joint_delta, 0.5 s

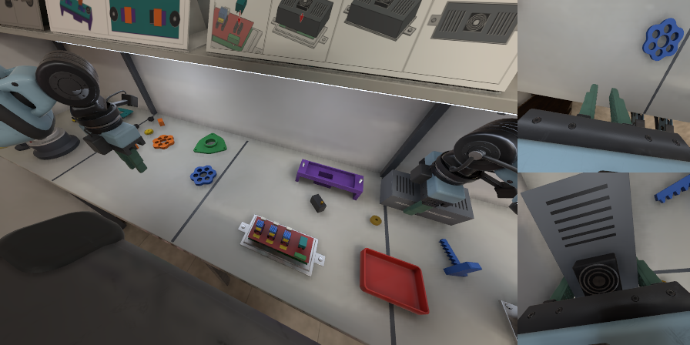R joints 119 42 -87 90 -101 83 -41, 613 -244 36, 18 0 -98, -98 0 -18, 80. L joints 129 90 -86 124 95 -99 33, 378 439 104, 0 1 -100, -1 -100 -1, 22. Torso joints 307. Base. Head 23 49. Camera 217 30 425, 61 26 -75, 39 -92 0

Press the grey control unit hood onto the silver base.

R527564501782404500720489 L500500500500499500500500
